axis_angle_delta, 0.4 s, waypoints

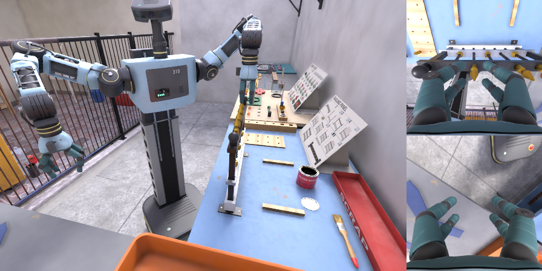R 271 -459 222, 0 0 -100, 18 98 0, 59, tips 19 -38 131, 19 37 131, -19 37 131, -19 -37 131. L 396 218 366, 1 -1 -100, 68 -73 1, 29, tips 18 23 131, 19 -23 131, -19 -23 131, -19 23 131. Base. Camera 970 -341 618, -76 45 -47, 53 85 -3

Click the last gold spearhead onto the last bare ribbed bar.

right position: 0.0 0.0 6.4; gripper: 5.9; thumb: 0.0 0.0 0.0; index: 0.0 0.0 0.0; middle: 0.0 0.0 0.0; ring: 0.0 0.0 0.0
left position: 0.0 -0.1 9.1; rotation: 0.41 0.89 -0.20 0.2; gripper: 3.0; thumb: 0.0 0.0 0.0; index: 0.0 0.0 0.0; middle: 0.0 -0.1 0.0; ring: 0.0 0.0 0.0
base: 0.0 0.0 0.0
